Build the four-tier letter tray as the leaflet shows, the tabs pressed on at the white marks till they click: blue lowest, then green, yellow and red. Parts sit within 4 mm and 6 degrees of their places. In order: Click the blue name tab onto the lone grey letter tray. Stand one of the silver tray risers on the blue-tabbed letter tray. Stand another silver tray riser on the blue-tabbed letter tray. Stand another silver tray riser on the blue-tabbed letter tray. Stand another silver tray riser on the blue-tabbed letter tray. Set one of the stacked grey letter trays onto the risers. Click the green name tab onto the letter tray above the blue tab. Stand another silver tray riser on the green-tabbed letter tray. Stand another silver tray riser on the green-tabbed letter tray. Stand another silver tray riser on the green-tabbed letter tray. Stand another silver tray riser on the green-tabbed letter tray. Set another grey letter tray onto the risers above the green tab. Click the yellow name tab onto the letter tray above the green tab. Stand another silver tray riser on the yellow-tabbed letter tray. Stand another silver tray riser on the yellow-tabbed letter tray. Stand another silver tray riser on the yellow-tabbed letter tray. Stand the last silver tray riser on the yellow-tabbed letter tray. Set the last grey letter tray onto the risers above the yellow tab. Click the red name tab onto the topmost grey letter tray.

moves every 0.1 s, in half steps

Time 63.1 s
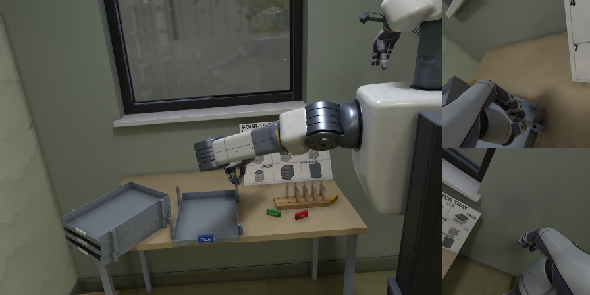C521 R641557565500600500515500599096t515488623i521606624m504606625r487607622l472604602e692560505 L502669568496600503576505436004t516463625i523446625m506443626r490457556l478458551e483600480

hold
hold
Li499502499m499508496
L503500504498500504500
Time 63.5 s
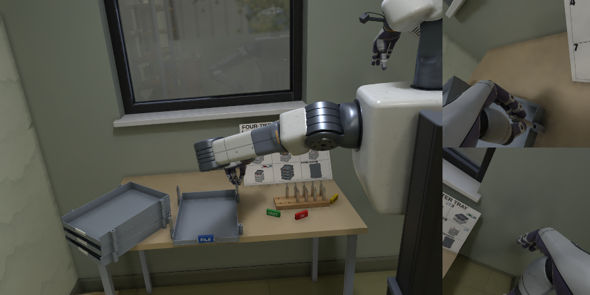C521 R641557565500600500515500599096t515488623i521606624m504606625r487607622l472604602e692560505 L502669568496600504576505436004t516463625i524446625m507443627r490457556l478458551e483600480

L505500504495500506500
L505500504
L501502503
L500506500
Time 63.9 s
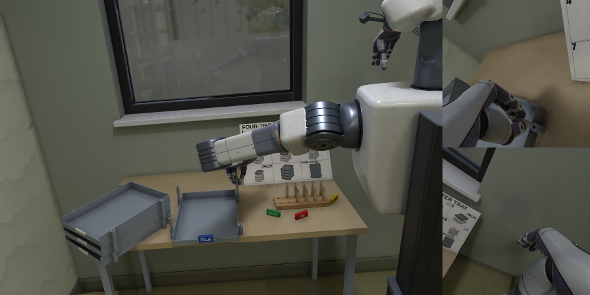C521 R641557565500600500515500599096t515488623i521606624m504606625r487607622l472604602e692560505 L502669569493600501576506436004t516463625i524446625m506443626r490457556l478458551e485601482

L498510499
L500512500
L500508500
hold
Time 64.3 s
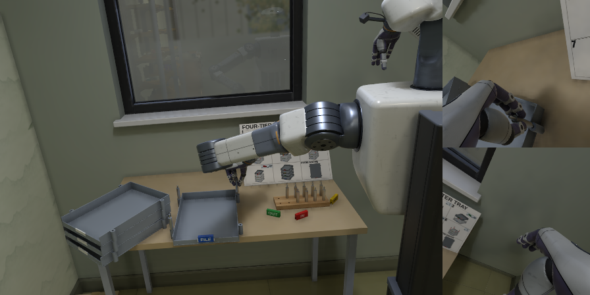C521 R641557565500600500515500599096t515488623i521606624m504606625r487607622l472604602e692560505 L502671569493600501576506436004t516463625i524446625m506443626r490457556l478458551e485602482

L500502500
L500504500
L501508498t498489496
L501510498
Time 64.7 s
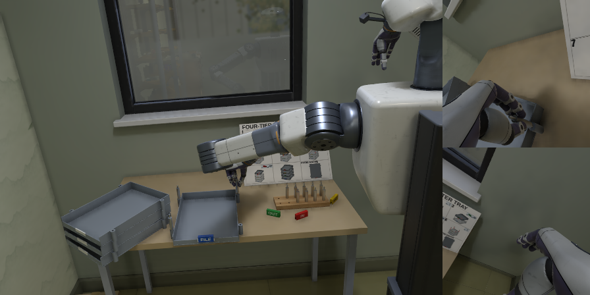C521 R641557565500600500515500599096t515488623i521606624m504606625r487607622l472604602e692560505 L502672569493600501576506436004t516463625i524446625m506443626r490457556l478458551e485602482

L500512500
L500512500
L500510500
hold
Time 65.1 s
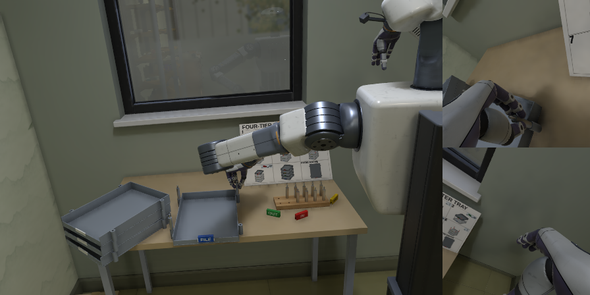C521 R641557565500600500515500599096t515488623i521606624m504606625r487607622l472604602e692560505 L502674569493600501576506436004t515463624i524446625m506443626r490457556l478458551e486603482

hold
L500502500500502500500t499492498i500501500m500507497
Lt499497499m500503499
Lt500501500i500499500m500499500
Lt500503500i500497500m500497500
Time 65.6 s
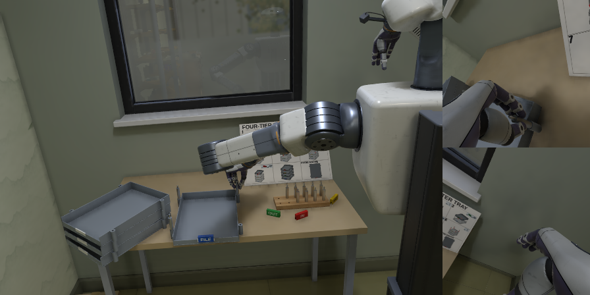C521 R641557565500600500515500599096t515488623i521606624m504606625r487607622l472604602e692560505 L502674569493600501576506435005t515464625i524446625m506443626r490457556l478458551e486603482

Lt500505500i500495500m500495500
L500496500t500509499i501488500m500491499r500501502l500501501
L502474501t500506500i500491500m500493499r500502506l501502505
L507448499m500497499r500502504l500501504e490476502
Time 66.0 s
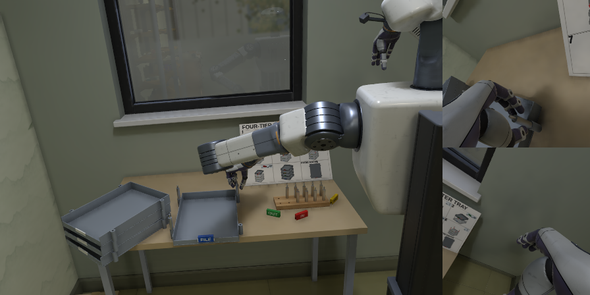C521 R641557565500600500515500599096t515488623i521606624m504606625r487607622l472604602e692560505 L502673569493600501576506435022t515472624i524435625m506434626r490458558l478460552e485603482

L530430497r500503504l501501506e494476508
L557428491500498500500r500502504e502486514
L582446490l501501504e516504523
L599472487501500498500l500500502e528518531
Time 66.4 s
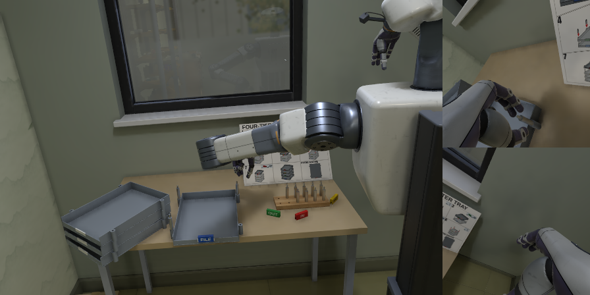C521 R641557565500600500515500599096t515488623i521606624m504606625r487607622l472604602e692560505 L512659567493600502576507436024t515473625i524434625m506434625r490461564l479461558e485600484

L609496485501500498500r500499501l500500501
L609508485r500499501
L609514485499498497500r500499501
L609518485
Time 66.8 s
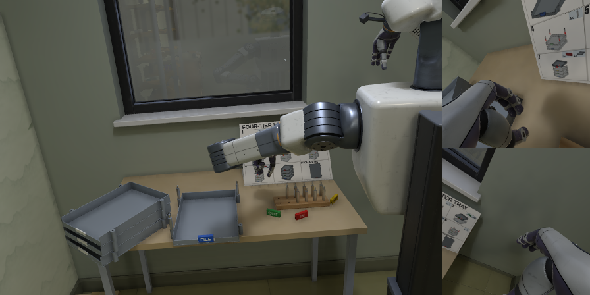C521 R641557565500600500515500599096t515488623i521606624m504606625r487607622l472604602e692560505 L534660565494600502577506436024t515473625i524434625m506434625r490460565l479461559e494607491

L604526485501500498500r500500501e561538535
L595534487501500498500e559536530
L566540491e546530519
L536540495
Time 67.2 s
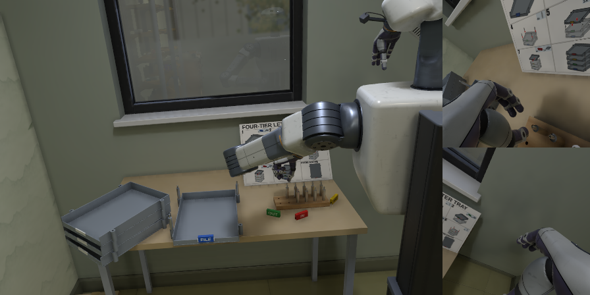C521 R641557565500600500515500599096t515488623i521606624m504606625r487607622l472604602e692560505 L553666562495600503577505436024t515473625i524434625m506434625r490460566l479461559e506614497

L512528499
hold
hold
hold
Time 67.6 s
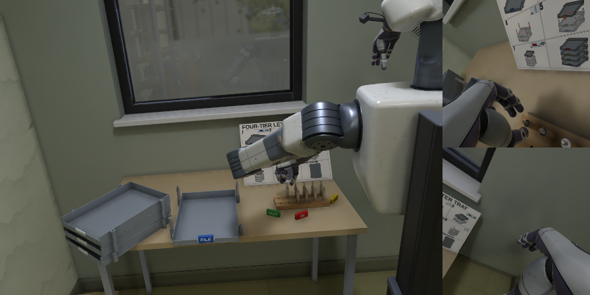C521 R641557565500600500515500599096t515488623i521606624m504606625r487607622l472604602e692560505 L554670562495600503577505436024t515473625i524434625m506434625r490460566l479461559e507616497

L502520501501500498500
L501540503t500494500i500504500m500505500
L500550500
L499542502t500494500i500505500m500505500
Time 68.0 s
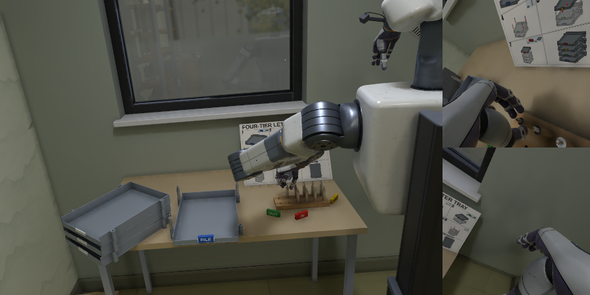C521 R641557565500600500515500599096t515488623i521606624m504606625r487607622l472604602e692560505 L554676562496600503577505436016t515469625i524437625m506437625r490460566l479461559e508618496

L500526500t500494500i500505500m500505500
Lt500495500i500505500m500505500
Lt500494500i500505500m500505500
Lt500499499i500505500m500500499
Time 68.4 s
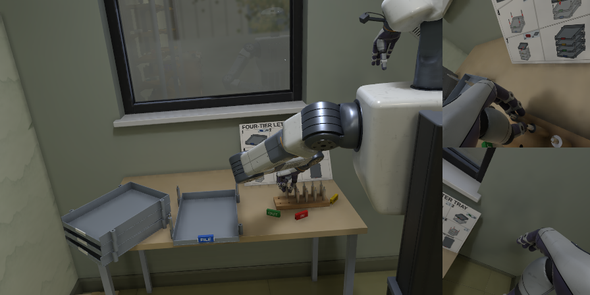C521 R641557565500600500515500599096t515488623i521606624m504606625r487607622l472604602e692560505 L555679562496600503577505436007t515464625i524442626m506442626r490460566l479461559e509620496

L500500500m500499499
Lt500492497i499502499m500504498
Lt501487496i499502498m500507498r500500497l500500497
Ll501500497
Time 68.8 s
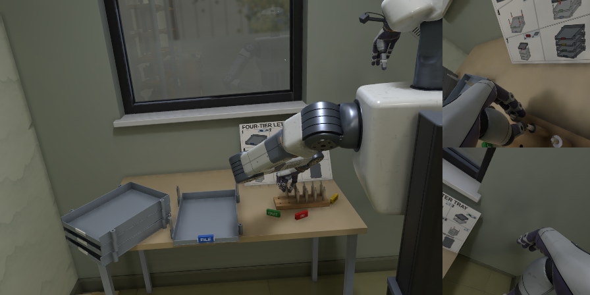C521 R641557565500600500515500599096t515488623i521606624m504606625r487607622l472604602e692560505 L554679562496600503577505436005t515463624i524444625m506442625r490460565l479461559e509620496

Li499503499r500500497
L499486497t500490498i499504499r500500497l501499498
L497460496500498500500r500500497l501500498
L482442483500490500500t500491497r500500497l500500498e476476500
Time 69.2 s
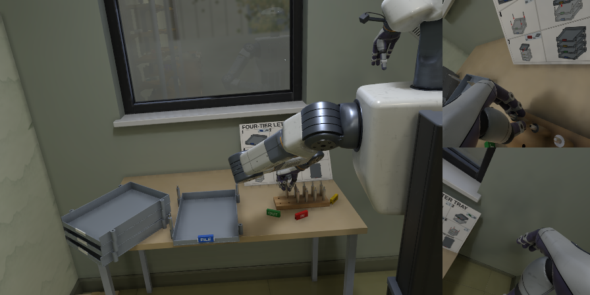C521 R641557565500600500515500599096t515488623i521606624m504606625r487607622l472604602e692560505 L554676562496600503577505437004t516462625i524444625m506442626r490460561l479460555e508619496

L454444456500478500500m500507497r500500497l500500498
L429462434500468500500
L418480422500462500500t500488496i499505498m500508496r500499498l500499498
L413488417497460501500t501487496
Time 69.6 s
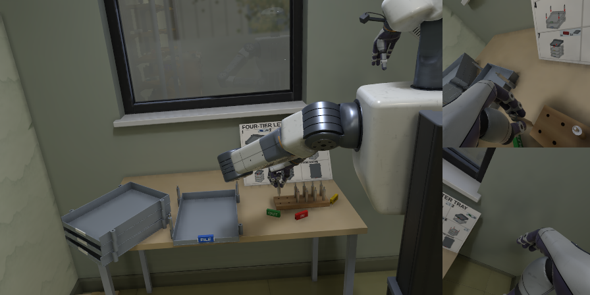C521 R641557565500600500515500599096t515488623i521606624m504606625r487607622l472604602e692560505 L545668553496600503586505450004t516462625i524444625m507442626r491460559l479460553e499615490

L415492418497460501500t501486495m499508496r499499498l500499498e442476449
L415492418497458501500r499499499
L415492418497458501500l500499499
L413492417497458501500r500498499
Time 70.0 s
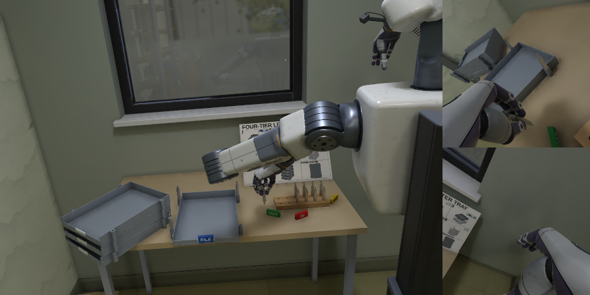C521 R641557565500600500515500599096t515488623i521606624m504606625r487607622l472604602e692560505 L525665534495600501598505479003t516461624i524444625m506442625r490459557l478459551e487609479

L412492419497460501500
L412494419497460501500
L416500421497460501500
L432512433500466500500
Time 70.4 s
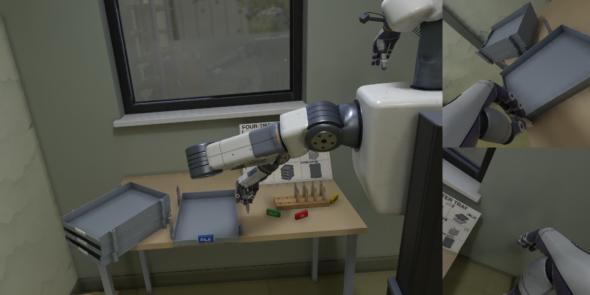C521 R641557565500600500515500599096t515488623i521606624m504606625r487607622l472604602e692560505 L510664519495600499600505503003t516461624i524444625m506442625r490457556l478458551e477598467

L456528457500478500500t500489496m500507497
L479530479t499491497i499504499
L492520494
Li499503499m500506498
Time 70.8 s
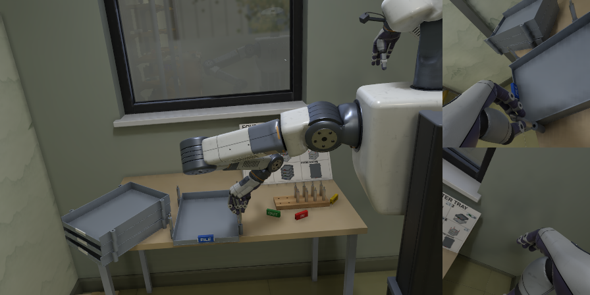C521 R641557565500600500515500599096t515488623i521606624m504606625r487607622l472604602e692560505 L502669511495600498598505517004t516462624i524444625m506442625r490457556l478458551e474594463

L500500500
hold
L500500500499498502500
L502502501496498503500
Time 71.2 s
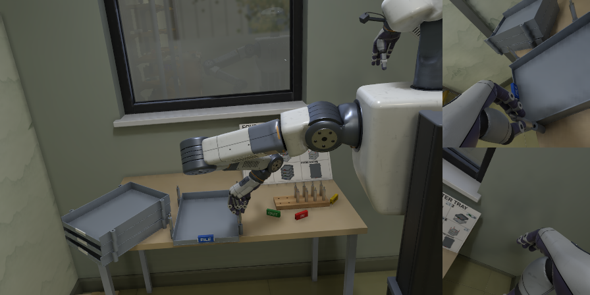C521 R641557565500600500515500599096t515488623i521606624m504606625r487607622l472604602e692560505 L502669511495600498598506517004t515462624i524444625m506442626r490457556l478458551e475594463

L503502504496500505500
L503506504496500505500
L501510503
L500508500e502500505
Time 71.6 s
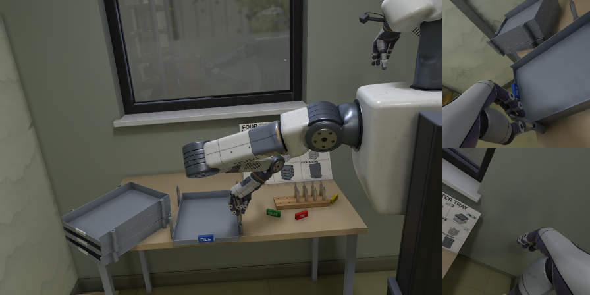C521 R641557565500600500515500599096t515488623i521606624m504606625r487607622l472604602e692560505 L502670512492600495598509517004t515462624i524444625m506442626r490457556l478458551e476597465

L500504500
L500502500
L500504500
L500506500m500507497
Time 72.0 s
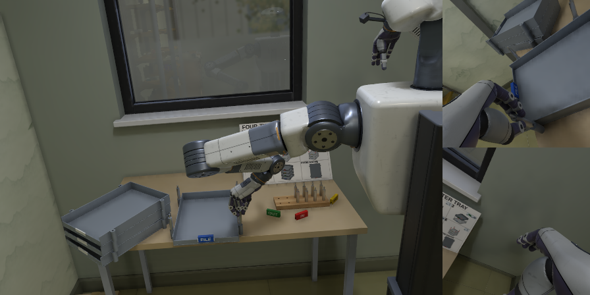C521 R641557565500600500515500599096t515488623i521606624m504606625r487607622l472604602e692560505 L502671512492600495598509517004t515462624i524444625m506442626r490457556l478458551e476597465

L500510500
L500512500
L498512499
L501510498
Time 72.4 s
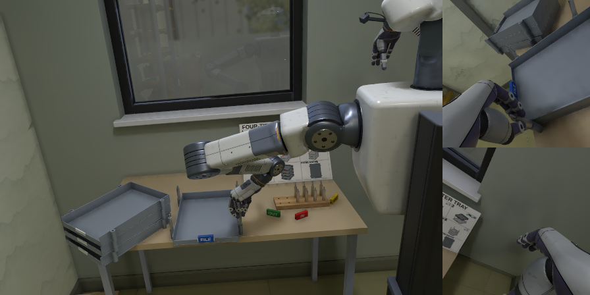C521 R641557565500600500515500599096t515488623i521606624m504606625r487607622l472604602e692560505 L502673512492600495598509517004t515462624i524444625m506442626r490457556l478458551e476598465

L501506498
hold
hold
L500502500500502500500t500494498i499502499m500505497
